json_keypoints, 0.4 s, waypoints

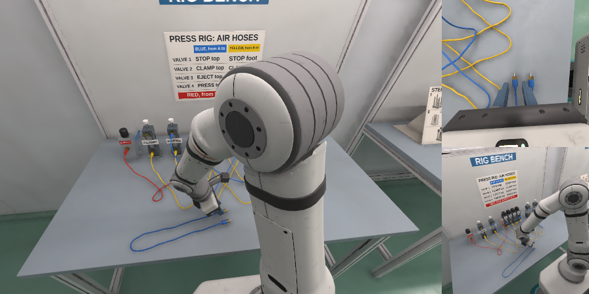R 371 110 844, 10 -41 -91, -97 -23 0, 28. Base. Head -6 40. Camera 8 141 1431, 76 -8 -64, -10 -99 0
{"arm": {"points": [358.9, 159.5, 952.4, 394.0, 115.7, 843.7, 347.4, 104.8, 843.6]}, "base": [0.0, 0.0, 0.000], "head": [-0.103, 0.697]}

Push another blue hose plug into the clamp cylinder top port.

{"arm": {"points": [363.5, 153.9, 924.8, 397.7, 109.3, 816.1, 350.9, 99.3, 816.0]}, "base": [0.2, 0.0, 0.000], "head": [-0.102, 0.698]}
